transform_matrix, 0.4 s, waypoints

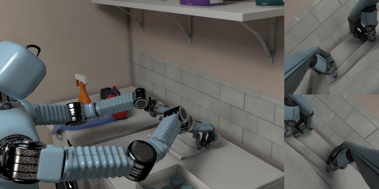R 786 -6 19, 1 1 -100, 98 17 1, 4, tips 16 72 128, 25 92 128, 7 93 128, -11 92 122, -28 95 106. L 772 163 18, 0 -1 -100, -100 7 0, 5, tips 16 -71 128, 25 -93 127, 7 -93 128, -11 -93 122, -28 -95 106. Camera 22 -982 695, 43 84 -34, 88 -47 -6
right matrix: -0.174 0.985 0.012 0.786 0.985 0.174 0.007 -0.006 0.005 0.013 -1.000 0.019; gripper: 0.004; thumb: 0.016 0.072 0.128; index: 0.025 0.092 0.128; middle: 0.007 0.093 0.128; ring: -0.011 0.092 0.122; little: -0.028 0.095 0.106
left matrix: -0.067 -0.998 0.003 0.772 -0.998 0.067 -0.007 0.163 0.006 -0.003 -1.000 0.018; gripper: 0.005; thumb: 0.016 -0.071 0.128; index: 0.025 -0.093 0.127; middle: 0.007 -0.093 0.128; ring: -0.011 -0.093 0.122; little: -0.028 -0.095 0.106

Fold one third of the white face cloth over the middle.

right matrix: -0.173 0.985 0.008 0.785 0.985 0.173 0.006 -0.007 0.004 0.009 -1.000 0.014; gripper: 0.000; thumb: 0.017 0.086 0.124; index: 0.025 0.090 0.128; middle: 0.007 0.092 0.127; ring: -0.011 0.090 0.122; little: -0.027 0.093 0.106
left matrix: -0.066 -0.998 0.000 0.772 -0.998 0.066 -0.006 0.164 0.006 0.000 -1.000 0.013; gripper: 0.000; thumb: 0.016 -0.082 0.125; index: 0.025 -0.091 0.127; middle: 0.007 -0.092 0.127; ring: -0.011 -0.091 0.122; little: -0.027 -0.093 0.106
